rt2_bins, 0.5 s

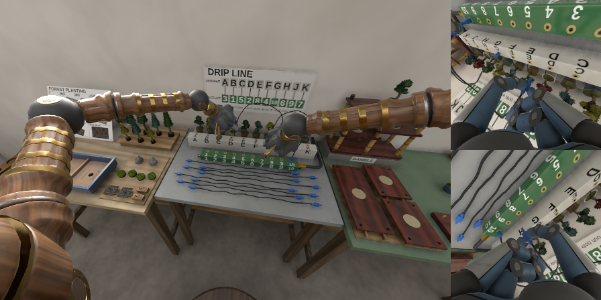R 764 -130 139, 56 1 -83, 83 3 56, 0, tips 0 33 124, 16 0 176, 0 -29 67, -13 0 176. L 853 80 173, 48 -48 -73, -52 52 -68, 0, tips 0 -32 123, 11 0 174, 0 28 67, -17 0 178. Base. Camera 119 14 699, 72 12 -68, 16 -99 0

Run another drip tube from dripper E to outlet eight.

0 135 130 90 130 89 127 255 128 128 128 128 128 128 128 128 128 128 128 128 140 110 91 122 122 127 255 128 128 128 128 128 128 128 128 128 128 128 128 128 128 128
